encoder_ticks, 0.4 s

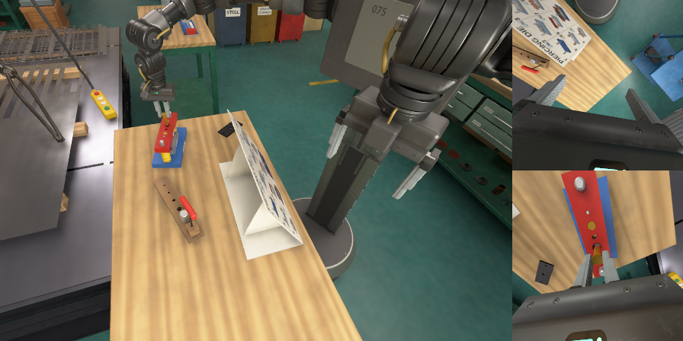R joints 78 67 -100 73 -68 1 -130, 459 -610 1014, 0 0 -100, 72 -69 0, 19. L joints 122 17 -102 97 -84 30 168, 510 131 1336, -1 0 -100, 0 100 0, 110. Torso joints 941. Base. Camera 844 169 1635, -52 -40 -76, -67 74 6
2935,2812,909,2876,1272,2065,571,19,3435,2242,884,3152,1093,2391,3964,110,941,0,0,2048

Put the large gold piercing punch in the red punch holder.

2926,2809,908,2872,1282,2065,570,13,3435,2242,884,3153,1093,2391,3965,110,942,0,0,2048
